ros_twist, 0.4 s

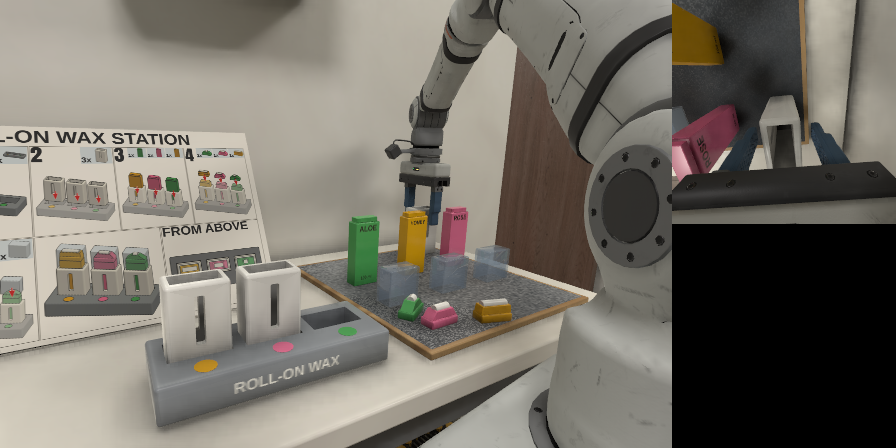R 598 -400 94, 0 0 -100, 99 -11 0, 66. Camera 27 303 261, 76 -61 -21, -62 -78 3

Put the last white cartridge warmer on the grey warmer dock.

twist: {linear: {x: 0.000, y: 0.000, z: -0.001}, angular: {x: 0.00, y: 0.00, z: 0.00}}
gripper: {position: 0.013}
